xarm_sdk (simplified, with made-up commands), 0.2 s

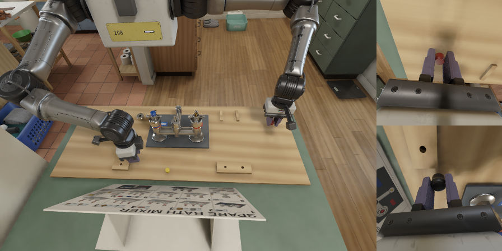R 491 15 899, 0 0 -100, -99 -16 0, 23. L 324 545 895, 0 0 -100, -10 -100 0, 18. Base. Camera 816 253 1485, -62 -6 -78, -4 100 -5
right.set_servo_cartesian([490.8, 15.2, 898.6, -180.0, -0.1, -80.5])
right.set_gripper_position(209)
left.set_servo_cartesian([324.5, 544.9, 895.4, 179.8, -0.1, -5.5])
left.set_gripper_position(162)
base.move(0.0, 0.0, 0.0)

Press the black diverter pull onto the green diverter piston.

right.set_servo_cartesian([490.3, 20.0, 923.4, -180.1, -0.1, -80.5])
right.set_gripper_position(124)
left.set_servo_cartesian([327.0, 540.9, 917.8, 179.8, 0.0, -5.5])
left.set_gripper_position(86)
base.move(-0.1, 0.0, 0.0)
